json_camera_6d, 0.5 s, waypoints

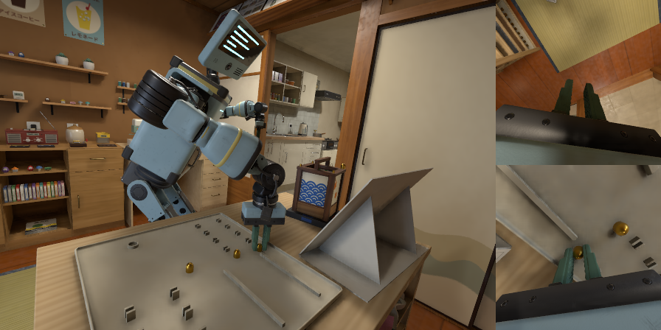R 33 225 630, -9 97 20, -97 -5 -22, 17. L 67 -174 1523, -9 98 20, -3 -20 98, 20. Base. Camera 360, 9 -98 -19
{"right": {"position": [0.033, 0.225, 0.630], "rotation": [0.209, 0.219, -0.953, -0.973, -0.046, -0.224], "gripper": 0.017}, "left": {"position": [0.067, -0.174, 1.523], "rotation": [-0.996, -0.081, -0.049, -0.031, -0.200, 0.979], "gripper": 0.020}, "base": [0.000, 0.000, 0.000]}

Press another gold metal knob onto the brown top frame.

{"right": {"position": [0.112, 0.065, 0.709], "rotation": [0.193, 0.211, -0.958, -0.976, -0.055, -0.209], "gripper": 0.000}, "left": {"position": [0.067, -0.174, 1.523], "rotation": [-0.996, -0.081, -0.049, -0.032, -0.200, 0.979], "gripper": 0.020}, "base": [0.000, 0.000, 0.000]}
